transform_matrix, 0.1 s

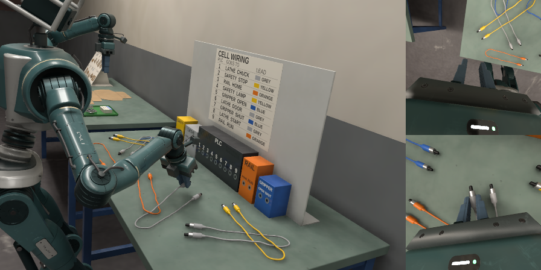R 441 -287 45, 43 24 -87, 50 -87 1, 13. L 328 360 314, 0 0 -100, 0 -100 0, 28. Base. Camera -102 -1300 572, 48 83 -29, 88 -47 11
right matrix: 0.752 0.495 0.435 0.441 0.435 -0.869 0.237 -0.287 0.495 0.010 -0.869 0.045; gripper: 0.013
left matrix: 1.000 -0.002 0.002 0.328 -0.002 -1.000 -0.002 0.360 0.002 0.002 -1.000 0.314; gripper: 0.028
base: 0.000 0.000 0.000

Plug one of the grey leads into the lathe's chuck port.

right matrix: 0.777 0.444 0.446 0.444 0.391 -0.896 0.210 -0.273 0.493 0.012 -0.870 0.090; gripper: 0.000
